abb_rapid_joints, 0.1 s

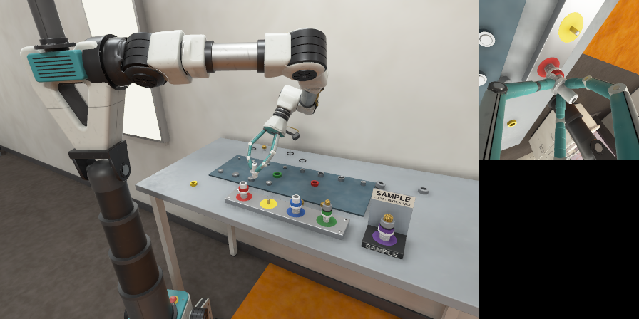R joints 50 91 -83 91 -65 92 21, 208 -434 116, -52 41 -75, -69 30 65, 16, tips 0 -13 198, 12 9 199, -12 9 199. Torso joints 506. Base. Camera -649 -550 561, 89 18 -42, 16 -98 -8
MoveAbsJ [50.2,90.7,-82.9,91.3,-65.5,91.8,21.0], vmax, fine, tool0;
g_MoveTo 16.2;
Set_thumb [0.0,-13.2,198.3];
Set_index [12.2,9.4,198.7];
Set_middle [-11.7,9.2,198.6];
Set_torso [505.8];
Set_base [0.0,0.0,0.0];

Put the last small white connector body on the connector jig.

MoveAbsJ [48.1,90.9,-84.4,85.9,-64.2,95.4,19.8], vmax, fine, tool0;
g_MoveTo 0.9;
Set_thumb [0.0,-3.5,195.2];
Set_index [-13.7,0.3,187.7];
Set_middle [14.2,0.3,187.6];
Set_base [0.0,0.1,0.0];
